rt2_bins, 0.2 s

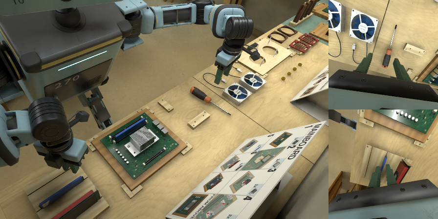R 410 -197 113, 0 0 -100, 83 55 0, 16. L 435 428 131, 0 0 -100, 14 -99 0, 59. Base. Camera 779 -249 721, -45 49 -75, 66 74 8

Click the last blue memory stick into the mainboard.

0 129 119 128 128 128 100 218 128 128 128 128 128 128 117 128 128 128
